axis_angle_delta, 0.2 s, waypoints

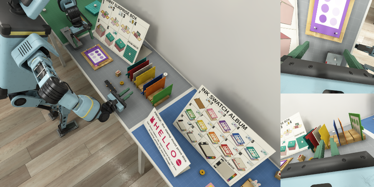R 387 -637 87, 99 12 0, 11 -98 -18, 19. L 392 -104 64, 0 -26 -97, -100 0 0, 110. Base. Camera 7 -1226 1168, 33 42 -84, 79 -61 0

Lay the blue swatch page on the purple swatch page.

right position: 5.4 -2.6 -1.7; rotation: -0.85 -0.04 -0.53 8.6
left position: 0.0 0.0 0.1
